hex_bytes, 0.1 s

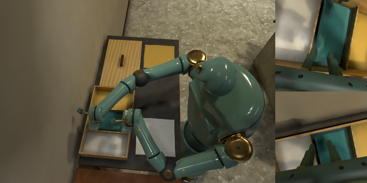R -250 1084 440, -30 94 15, 10 -13 99, 33. L -90 1084 426, -36 92 16, 10 -13 99, 33. Base. Camera 1958, 0 86 51, 100 0 0

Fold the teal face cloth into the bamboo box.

81681F7B183C80481B9F381C81B7AD8397FC8179D8800800800
